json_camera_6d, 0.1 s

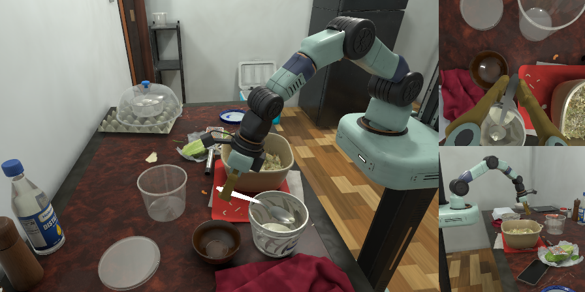R 18 103 618, -31 82 48, 26 -41 88, 12. Camera 1281, -1 -86 -51
{"arm": {"position": [0.018, 0.103, 0.618], "rotation": [-0.916, -0.393, 0.087, 0.258, -0.408, 0.875], "gripper": 0.012}}

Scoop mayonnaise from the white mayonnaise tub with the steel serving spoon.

{"arm": {"position": [0.014, 0.099, 0.610], "rotation": [-0.880, -0.474, -0.035, 0.187, -0.414, 0.891], "gripper": 0.000}}
